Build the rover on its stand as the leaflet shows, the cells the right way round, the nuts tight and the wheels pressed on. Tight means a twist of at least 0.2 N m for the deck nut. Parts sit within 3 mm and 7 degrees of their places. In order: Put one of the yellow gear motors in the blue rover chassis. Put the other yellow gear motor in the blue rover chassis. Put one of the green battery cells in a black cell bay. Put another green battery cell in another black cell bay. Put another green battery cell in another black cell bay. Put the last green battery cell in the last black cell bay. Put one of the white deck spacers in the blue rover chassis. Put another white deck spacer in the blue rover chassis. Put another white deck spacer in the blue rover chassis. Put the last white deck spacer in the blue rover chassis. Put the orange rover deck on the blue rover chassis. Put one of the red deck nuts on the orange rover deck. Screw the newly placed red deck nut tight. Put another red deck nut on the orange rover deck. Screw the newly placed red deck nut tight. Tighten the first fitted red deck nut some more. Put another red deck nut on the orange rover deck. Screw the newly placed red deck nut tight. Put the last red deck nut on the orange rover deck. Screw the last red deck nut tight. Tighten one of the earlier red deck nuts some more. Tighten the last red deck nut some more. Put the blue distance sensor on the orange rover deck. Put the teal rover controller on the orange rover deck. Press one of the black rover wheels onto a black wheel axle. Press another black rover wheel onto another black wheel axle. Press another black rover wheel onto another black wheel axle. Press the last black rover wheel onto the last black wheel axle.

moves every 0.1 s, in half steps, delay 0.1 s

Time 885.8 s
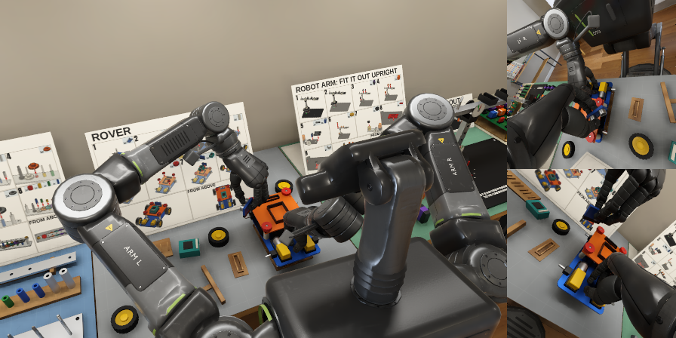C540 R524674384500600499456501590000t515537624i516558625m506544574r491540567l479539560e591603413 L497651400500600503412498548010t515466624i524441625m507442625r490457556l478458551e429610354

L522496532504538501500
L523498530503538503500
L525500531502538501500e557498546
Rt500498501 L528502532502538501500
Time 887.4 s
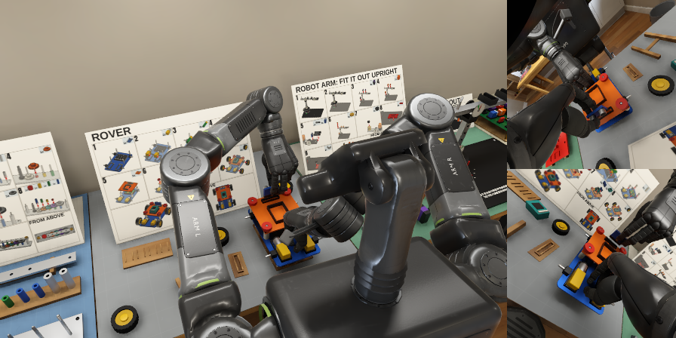C540 R524674384500600499456501590000t515536624i516557625m506544574r491540567l479539560e591603413 L513658420502600505463496593010t516466624i524441625m506442625r490457556l478458551e465615379

hold
hold
L499498497
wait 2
Rt500497501
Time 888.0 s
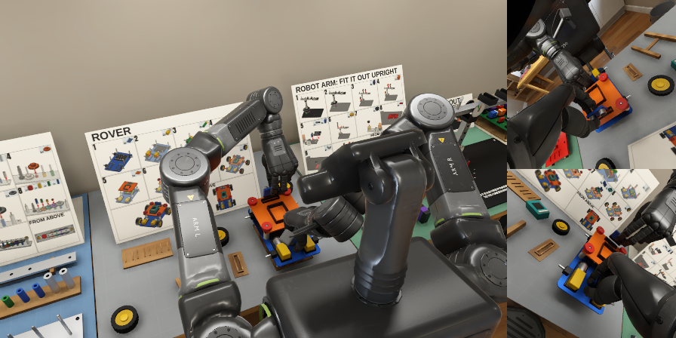C540 R524674384500600499456501590000t515536625i516557626m506544574r491540567l479539560e591603413 L512658420502600505463496593010t516466624i524441625m506442625r490457556l478458551e465615379

hold
hold
hold
L499498497
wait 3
L501500498
Rt500497500
L501502496
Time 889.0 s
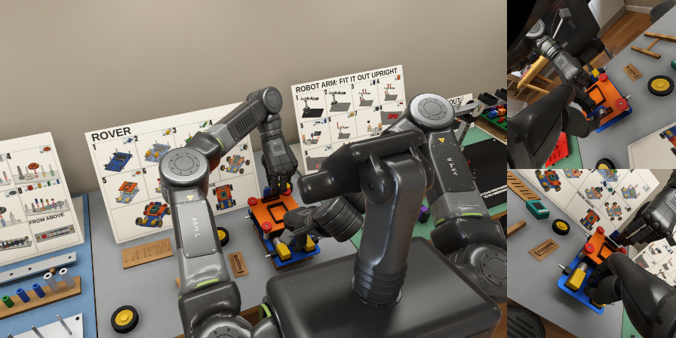C540 R524674384500600499456501590000t515536625i516557626m506544574r491540567l479539560e591603413 L512658420502600505463496593010t516466624i524441625m506442625r490457556l478458551e465615379

Ri499503501 L500504496500502500500
Ri499504501 L500506496
L499504497499502502500
L499504497499502502500
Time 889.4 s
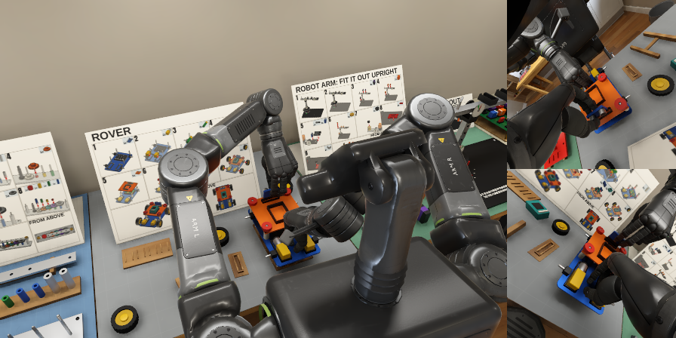C540 R524674384500600499456501590000t515535624i516557626m506544574r491540567l479539560e591603413 L512660419502600505464496593010t516466624i524441625m506442625r490457556l478458551e464616379

L501502496
Rt500499501 L501502496500502500500
L501500498
hold
Ri499504501
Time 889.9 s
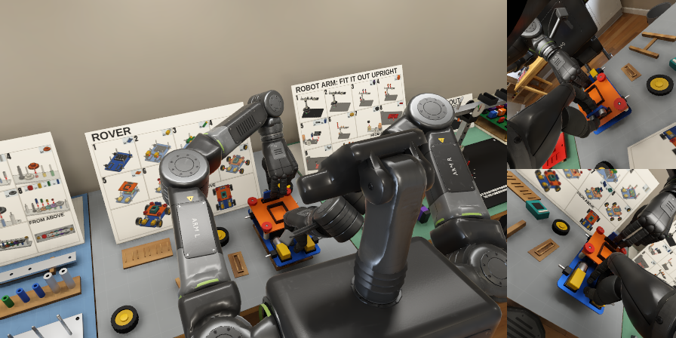C540 R524674384500600499456501590000t515536624i516558626m506544574r491540567l479539560e591603413 L512660419502600504465496594010t516466624i524441625m506442625r490457556l478458551e465616379

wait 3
L498500499t500485495
L497500501
L497502501
hold
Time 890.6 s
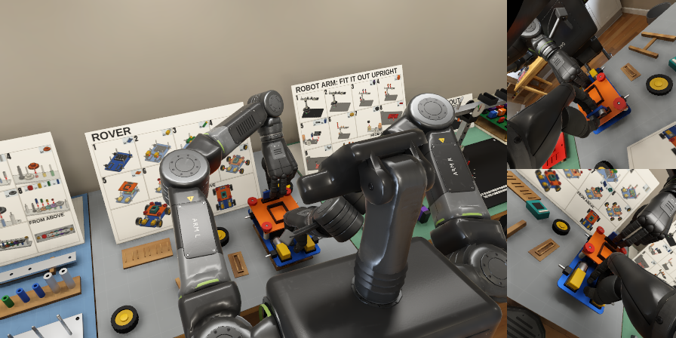C540 R524674384500600499456501590000t515536625i516558626m506544574r491540567l479539560e591603413 L512660419502600504465496594010t515466624i524441625m506442625r490457556l478458551e465616379

Rt500499500 L501502498
L501502498
L501502498
L499502497
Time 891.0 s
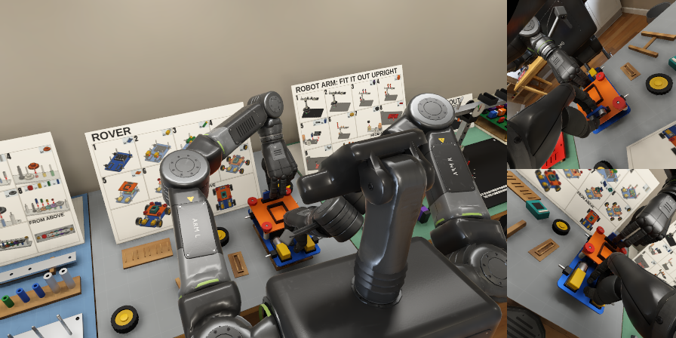C540 R524674384500600499456501590000t515536624i516557626m506544574r491540567l479539560e591603413 L512661419502600504465496594010t515466624i524441625m506442625r490457556l478458551e465617379

hold
hold
hold
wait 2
L500500500
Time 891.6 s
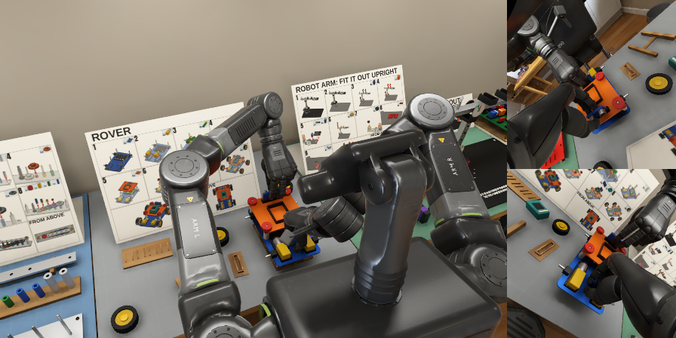C540 R524674384500600499456501590000t515536624i516557626m506544574r491540567l479539560e591603413 L512662419502600504465496594010t515466624i524441625m506442625r490457556l478458551e465617379

hold
L500502500
hold
L498502499
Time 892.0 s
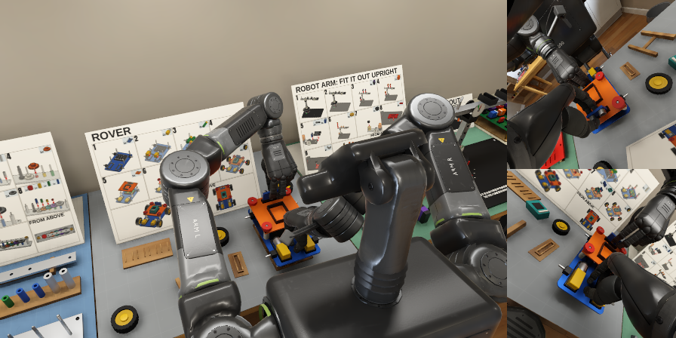C540 R524674384500600499456501590000t515536624i516557626m506544574r491540567l479539560e591603413 L512662419502600504465496594010t515466624i524441625m506442625r490457556l478458551e465617379

Rt501500500 L498504499
hold
Ri500504500 L500504500
L500506500
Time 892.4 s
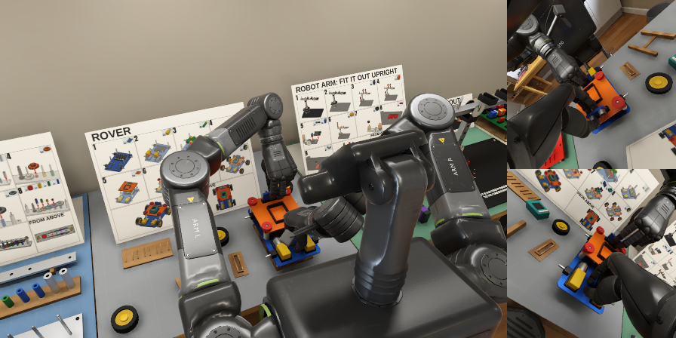C540 R524674384500600499456501590000t515536624i516558626m506544574r491540567l479539560e591603413 L512662419502600504465496594010t515466624i524441625m506442625r490457556l478458551e465617379

hold
Ri499503501 L500506500
Rt500499501i499502501
hold
Ri499502501
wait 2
Ri499501501
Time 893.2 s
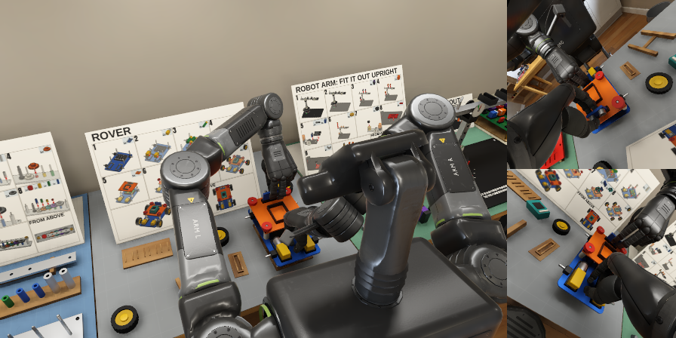C540 R524674384500600499456501590000t515537625i516558626m506544574r491540567l479539560e592603413 L512662419502600504465496594010t515466624i524441625m506442625r490457556l478458551e465618380

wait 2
Rt500499500
hold
L500504500
Ri499503500 L500502500
L500500500
L501498498t502485495m500509495
L501496498
L501494498
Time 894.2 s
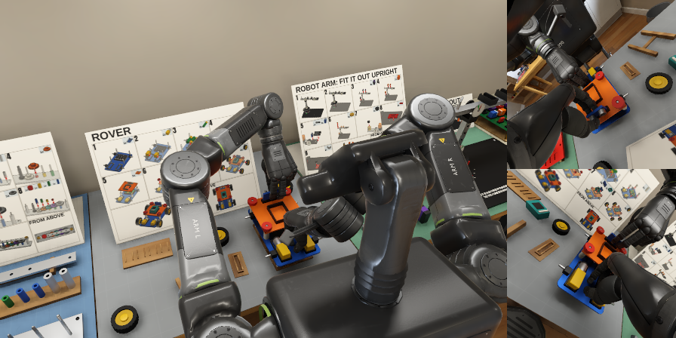C540 R524674384500600499456501590000t515536624i516558625m506544574r491540567l479539560e592603413 L512662419502600504465497594010t515466624i524441625m506442625r490457556l478458551e465617380

hold
L501492498
hold
hold
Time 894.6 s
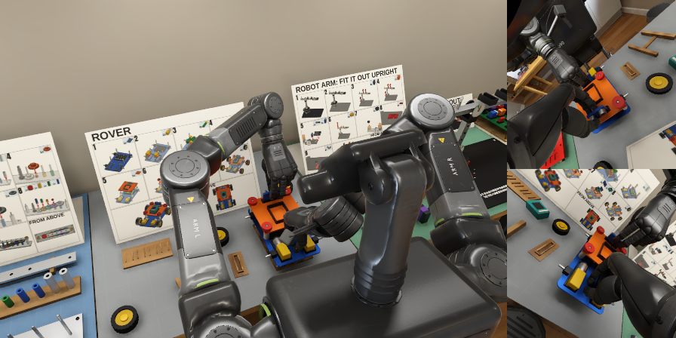C540 R524674384500600499456501590000t515536625i516557625m506544574r491540567l479539560e592603413 L512662419502600504465496594010t516466624i524441625m507442625r490457556l478458551e465617380

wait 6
L501498498
hold
L501500498
L501502498
hold
Rt500500499
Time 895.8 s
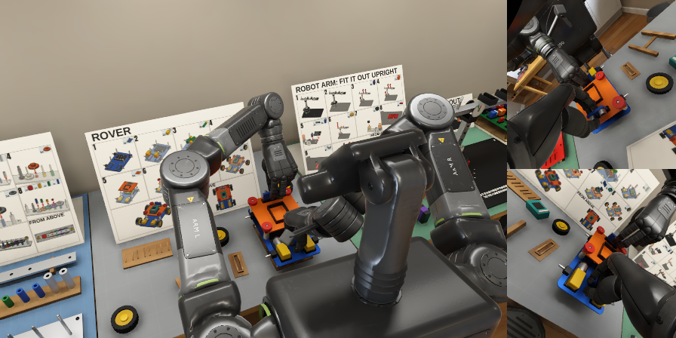C540 R524674384500600499456501590000t515536624i516558625m506544574r491540567l479539560e591603413 L512662419502600505465496594010t516467624i524441625m507442625r490457556l478458551e465617380

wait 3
Rt500500501
hold
Lt500492498i499504499m499505498
Lt500499500i500499500m500500501
Lt500501500m500499500
Lt500501500i500498500m500498500
Lt500502499i500498500m500498499
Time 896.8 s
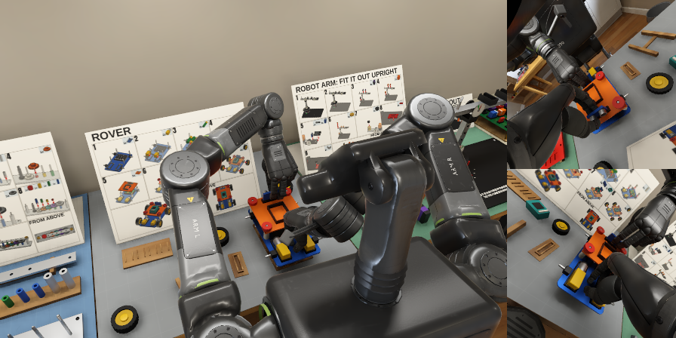C540 R524674384500600499456501590000t515537624i516558625m506544574r491540567l479539560e591603413 L512662419502600504465496594012t516468625i524441625m507441625r490457556l478458551e465617380

Rt500498500 Lt500502500i500497500m500497500
Lt500505500i500495500m500494500r500500503l500501503
Li500495500r500501504
Rt500498501 Lt499502500m499496500r500502507l501502506
Ll500501504
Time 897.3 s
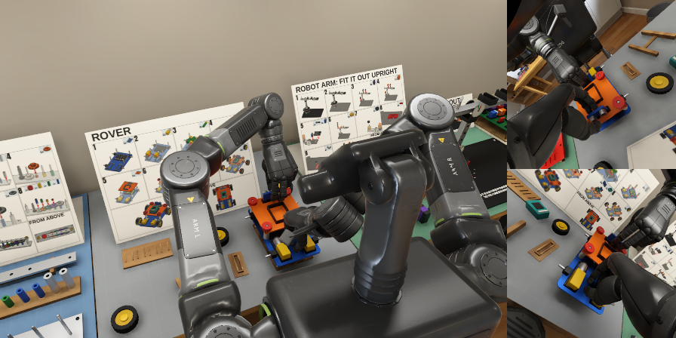C540 R524674384500600499456501590000t515536624i516557625m506544574r491540567l479539560e591603413 L513662419502600504465496594023t516473624i524435625m507435625r490458558l478459553e465618380

Ri499503502 L498498499r499500503l500500503
Lr500500502l500500502
Lr500500502
hold
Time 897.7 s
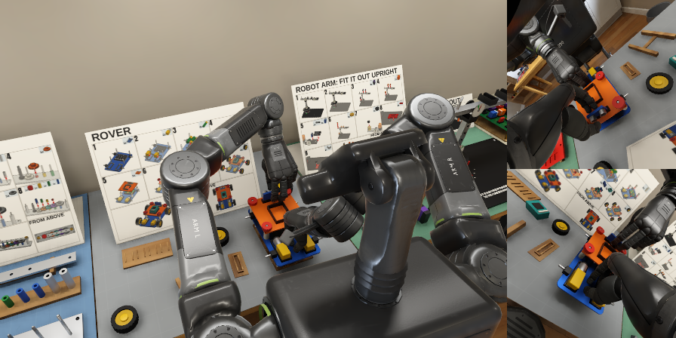C540 R524674384500600499456501590000t515536625i516556626m506544574r491540567l479539560e591603413 L512662419502600504465496594025t515473624i524434625m506434625r490459563l478460557e465618380

Ri499504500 Lr500500502l500500501
Ri499505500 L501498498r500501501
R503504497 L501494498e503492499
R503494499 L499486497l501501501
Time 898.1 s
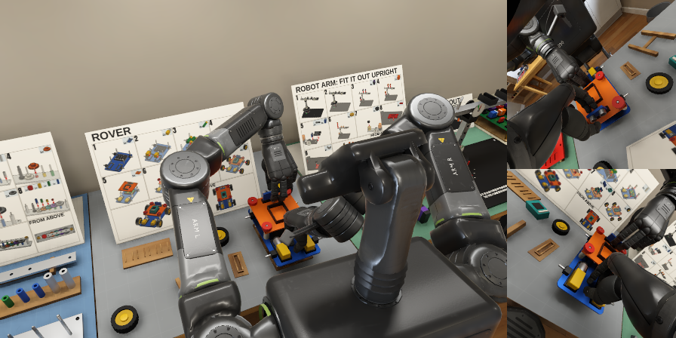C540 R524674384500600499456501590000t515536625i516557626m506544574r491540567l479539560e591603413 L512662419502600504465496594025t515473624i524434625m506434625r490460566l478460559e465618380

R502476501 L499476497
R500456500t499500500i500501500 L499470497
R499446497t500501500i500498500 L499466497
R501444496i500497499 L498468495500498500500
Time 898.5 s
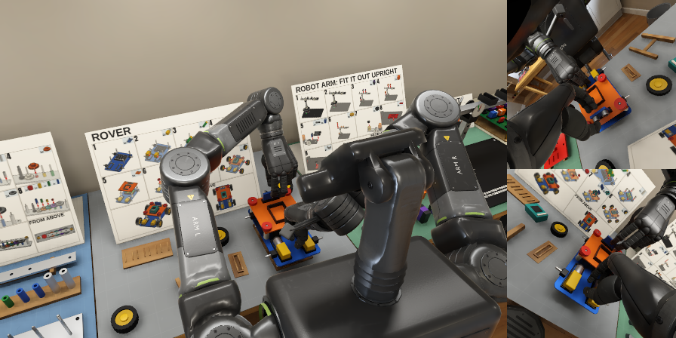C540 R524669384501600499456502590002t515535625i515560626m506544574r491540567l479539560e593601412 L512658420502600504465496594025t515473624i524434625m506434625r490460566l479461559e465615379

R503446499 L493474491498490499500
R503450503e527472487 L487480489498482499500
R501468503 L488488491500484500500
L493494495500492500500
